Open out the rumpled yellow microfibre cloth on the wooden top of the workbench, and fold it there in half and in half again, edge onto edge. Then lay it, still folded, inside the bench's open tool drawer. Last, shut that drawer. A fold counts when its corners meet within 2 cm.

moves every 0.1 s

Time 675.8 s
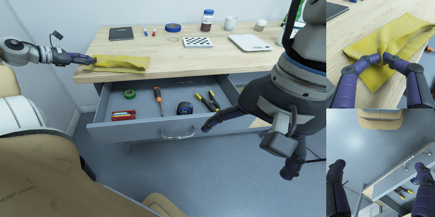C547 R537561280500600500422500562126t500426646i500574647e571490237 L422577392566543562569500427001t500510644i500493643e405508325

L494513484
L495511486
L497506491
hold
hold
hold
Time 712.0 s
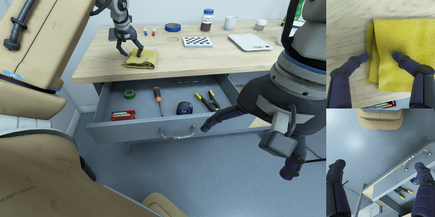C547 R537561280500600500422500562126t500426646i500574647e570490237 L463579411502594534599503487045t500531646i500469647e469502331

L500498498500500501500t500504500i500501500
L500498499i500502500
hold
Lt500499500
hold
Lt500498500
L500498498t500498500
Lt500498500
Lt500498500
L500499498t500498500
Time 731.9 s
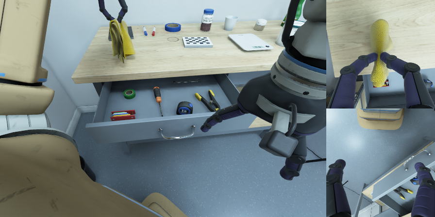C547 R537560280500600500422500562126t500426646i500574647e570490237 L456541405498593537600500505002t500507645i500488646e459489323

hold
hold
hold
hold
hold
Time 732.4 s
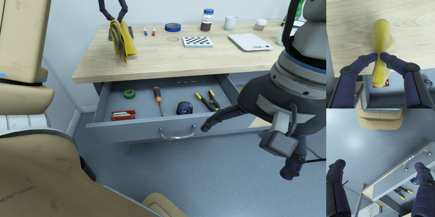C547 R537560280500600500422500562126t500426646i500574647e570490237 L456541405498593537600500505002t500507645i500488646e459489323

hold
hold
hold
hold
hold
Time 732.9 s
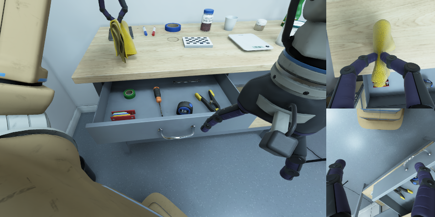C547 R537560280500600500422500562126t500426646i500574647e570490237 L456541405498593537600500505002t500507645i500488646e459489323

hold
hold
hold
hold
hold
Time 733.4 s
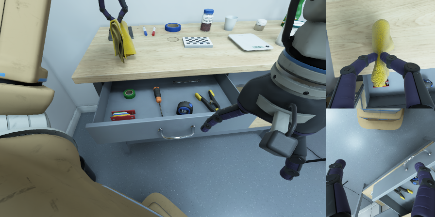C547 R537560280500600500422500562126t500426646i500574647e570490237 L456541405498593537600500505002t500507645i500488646e459489323

hold
hold
hold
hold
hold
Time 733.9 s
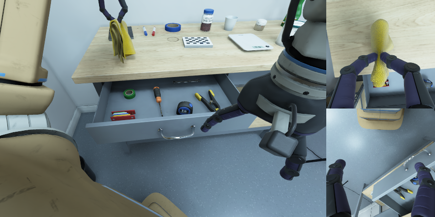C547 R537560280500600500422500562126t500426646i500574647e570490237 L456541405498593537600500505002t500507645i500488646e459489323

hold
hold
hold
hold
hold
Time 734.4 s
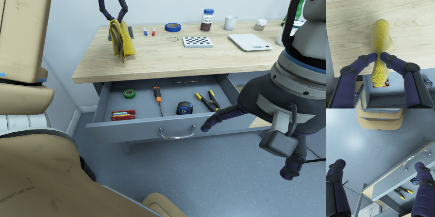C547 R537560280500600500422500562126t500426646i500574647e570490237 L456541405498593537600500505002t500507645i500488646e459489323

hold
hold
hold
hold
hold
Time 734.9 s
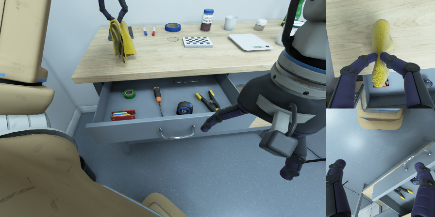C547 R537560280500600500422500562126t500426646i500574647e570490237 L456541405498593537600500505002t500507645i500488646e459489323

hold
hold
hold
hold
hold
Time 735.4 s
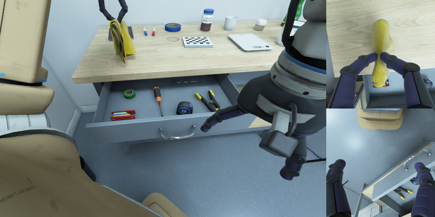C547 R537560280500600500422500562126t500426646i500574647e570490237 L456541405498593537600500505002t500507645i500488646e459489323

L495509499
L490520500
L487525501
L484525500500500499500
L480523499500500496500
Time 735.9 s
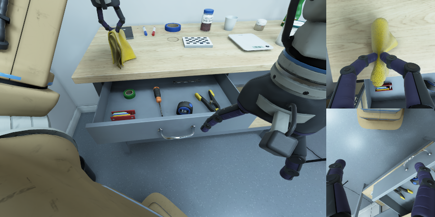C547 R537560280500600500422500562126t500426646i500574647e569490237 L450551406499593537600500504002t500507645i500488646e463492326

L476520498501500494500
L474517498501500492500
L472516497501500490500
L472516497501500489500
L472516497501500489500
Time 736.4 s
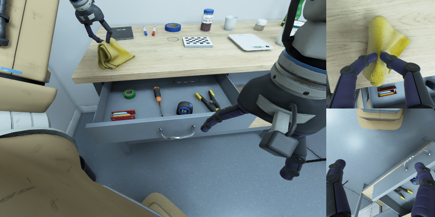C547 R537560280500600500422500562126t500426646i500574647e570490237 L438561406512592538599485504002t500507646i500488646e452495330

L473516497501500488500
L474516497501500488500e454510505
L477516497501500489500e455510501
L479516497501500489500
L481515497501500490500
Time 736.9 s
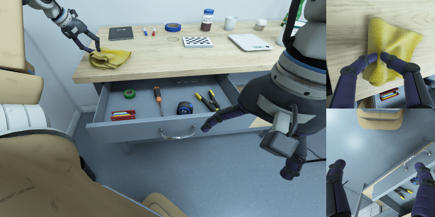C547 R537560280500600500422500562126t500426646i500574647e570490237 L424572406533586539593463504002t500507646i500489646e429501333

L482514497501499490500
L485512497501499491500
L488509497501500493500
L493504498
hold
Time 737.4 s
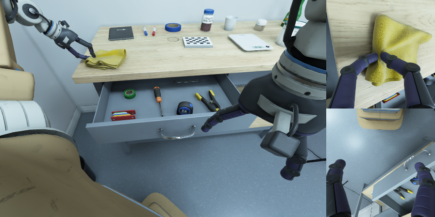C547 R537560280500600500422500562126t500426646i500574647e571490237 L417578405544580540587450504002t500507646i500489646e415510332

hold
L501499498
hold
Lt500478486i500532481
Lt500494494i500515492
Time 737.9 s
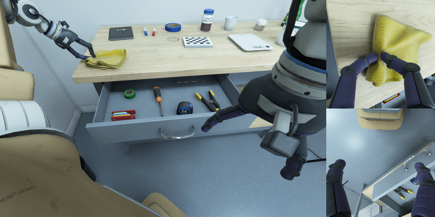C547 R537560280500600500422500562126t500426646i500574647e570490237 L417578406544580540587450503002t500507646i500489646e414510332

Lt500512500i500493500
Lt500518500i500485501
Lt500518501i500482502
Lt500511500i500488501
Lt500503500i500496500
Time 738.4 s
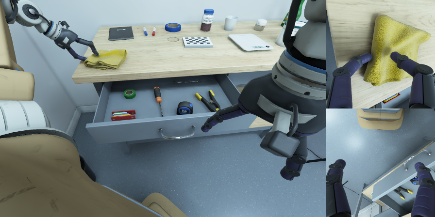C547 R537560280500600500422500562126t500426646i500574647e570490237 L417578406544580540587450504037t500528646i500474646e414510332

Lt500499500
L497492497i500501500
L491481497
L493476494500500502500
L501475488502499507500e521470495
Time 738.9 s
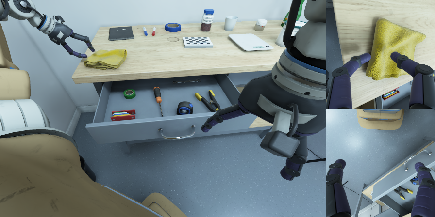C547 R537560280500600500422500562126t500426646i500574647e571490237 L414573405543581540587451504036t500527646i500474646e412508330

L511477481504499512500e550456496
L518480477506498515500e568459495
L522484475507498516500
L522486475506498517500
L522487475505498517500
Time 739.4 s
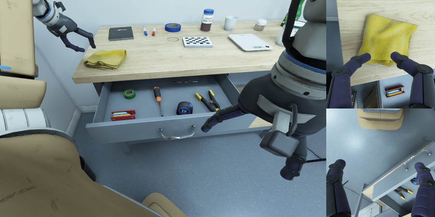C547 R537561280500600499422500562126t500426646i500574647e570490237 L422563394519584551597476503036t500527646i500474646e448489325

L521488476505498516500
L520489479505499514500
L516490483504499512500
L511493488502499508500
hold
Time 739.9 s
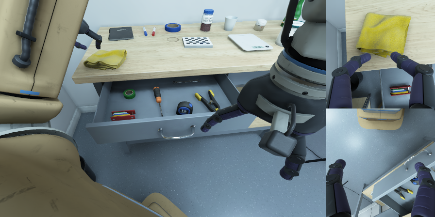C547 R537561280500600499422500562126t500426646i500574647e569490237 L430558385498581559600499504036t500527646i500474646e476489316

hold
hold
L501498498
L503499501499501501500t500498500i500503500
L507503508496503503500t500489497i500516495
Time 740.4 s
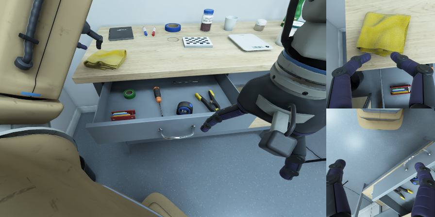C547 R537561280500600500422500562126t500426646i500574647e570490237 L431558385498581558600500504036t500527646i500474646e477489315

L511507515493506504500t500496499i500505499
L514509520491507504500t500488496i500517494
L516511523490508505500t500504502i500494503
L517512524490509506500
L517516523490509505500e487514520
